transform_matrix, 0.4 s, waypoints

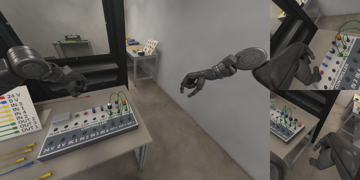R 449 -253 1103, -19 28 -94, 85 52 -2, 12, tips 15 28 124, 15 66 126, 7 43 74, -10 40 66, -22 40 59. L 460 266 1093, 0 0 -100, -98 22 0, 13, tips 17 -27 106, 18 -66 108, 7 -44 74, -10 -40 66, -22 -39 60. Base. Head 0 34. Camera 106 0 1384, 79 0 -61, 0 -100 0
right matrix: -0.487 0.852 -0.193 0.449 0.804 0.524 0.281 -0.253 0.340 -0.018 -0.940 1.103; gripper: 0.012; thumb: 0.015 0.028 0.124; index: 0.015 0.066 0.126; middle: 0.007 0.043 0.074; ring: -0.010 0.040 0.066; little: -0.022 0.040 0.059
left matrix: -0.221 -0.975 -0.002 0.460 -0.975 0.221 -0.005 0.266 0.005 0.001 -1.000 1.093; gripper: 0.013; thumb: 0.017 -0.027 0.106; index: 0.018 -0.066 0.108; middle: 0.007 -0.044 0.074; ring: -0.010 -0.040 0.066; little: -0.022 -0.039 0.060
base: 0.000 0.000 0.000
head: -0.001 0.601

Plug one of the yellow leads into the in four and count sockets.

right gripper: 0.066; thumb: 0.016 -0.010 0.124; index: 0.015 0.104 0.124; middle: 0.006 0.044 0.073; ring: -0.010 0.040 0.065; little: -0.021 0.040 0.058
left matrix: -0.221 -0.975 -0.002 0.460 -0.975 0.221 -0.006 0.266 0.006 0.001 -1.000 1.093; index: 0.017 -0.065 0.108; ring: -0.010 -0.040 0.065; little: -0.021 -0.039 0.059
head: -0.003 0.601
